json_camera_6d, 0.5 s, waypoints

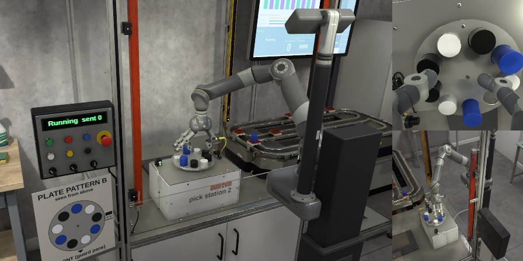R 17 88 1888, -3 93 36, -96 7 -26, 55, tips 0 -40 176, 30 125 157, 0 38 178, -30 122 159. Base. Camera 1833, 3 -93 -36
{"arm": {"position": [0.017, 0.088, 1.888], "rotation": [0.270, 0.360, -0.893, -0.962, 0.067, -0.263], "gripper": 0.055, "thumb": [0.000, -0.040, 0.176], "index": [0.030, 0.125, 0.157], "middle": [0.000, 0.038, 0.178], "ring": [-0.030, 0.122, 0.159]}, "base": [0.000, 0.000, 0.000]}

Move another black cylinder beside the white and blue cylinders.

{"arm": {"position": [0.062, 0.084, 1.909], "rotation": [-0.043, 0.361, -0.932, -0.999, -0.044, 0.029], "gripper": 0.056, "thumb": [0.000, -0.041, 0.176], "index": [0.030, 0.124, 0.157], "middle": [0.000, 0.038, 0.178], "ring": [-0.030, 0.125, 0.156]}, "base": [0.000, 0.000, 0.000]}
